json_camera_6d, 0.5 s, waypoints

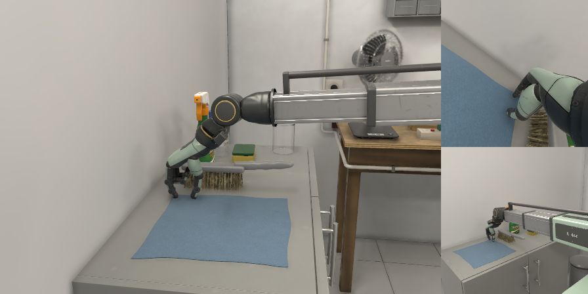R -87 111 981, 2 95 30, -99 -2 14, 16, tips 14 25 124, 15 69 125, 6 44 74, -10 40 66. Camera 412, -3 -95 -30
{"arm": {"position": [-0.087, 0.111, 0.981], "rotation": [-0.140, 0.299, -0.944, -0.990, -0.019, 0.140], "gripper": 0.016, "thumb": [0.014, 0.025, 0.124], "index": [0.015, 0.069, 0.125], "middle": [0.006, 0.044, 0.074], "ring": [-0.010, 0.040, 0.066]}}

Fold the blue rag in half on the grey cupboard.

{"arm": {"position": [-0.081, 0.115, 0.982], "rotation": [-0.140, 0.299, -0.944, -0.990, -0.017, 0.141], "gripper": 0.004, "thumb": [0.015, 0.034, 0.124], "index": [0.016, 0.059, 0.126], "middle": [0.006, 0.043, 0.074], "ring": [-0.010, 0.040, 0.066]}}
